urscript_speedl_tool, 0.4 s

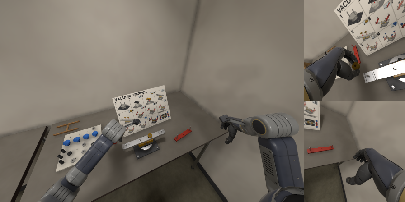R 365 438 297, 0 100 0, 33 0 94, 72, tips 15 3 124, 21 91 125, 4 90 125, -13 91 121, -28 91 109. L -191 532 339, 0 100 0, 53 0 -85, 22, tips 15 -27 124, 24 -64 125, 6 -64 125, -10 -42 56, -22 -42 51. Base. Camera 678, 0 61 79, 100 0 0

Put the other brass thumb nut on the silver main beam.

speedl(in_tool([-0.001, 0.001, 0.000, 0.00, 0.00, 0.00]), a=5) # right
rq_move(64) # right
set_thumb([0.000, 0.000, 0.000]) # right
set_index([0.000, 0.000, 0.000]) # right
set_middle([0.000, 0.000, 0.000]) # right
set_ring([0.000, 0.000, 0.000]) # right
set_little([0.000, 0.000, 0.000]) # right
speedl(in_tool([0.182, 0.091, -0.054, 0.00, 0.00, 0.61]), a=5) # left
rq_move(236) # left
set_thumb([0.000, 0.000, 0.000]) # left
set_index([0.000, 0.000, 0.000]) # left
set_middle([0.000, 0.000, 0.000]) # left
set_ring([0.000, 0.000, 0.000]) # left
set_little([0.000, 0.000, 0.000]) # left
set_base([0.000, 0.000, 0.000])
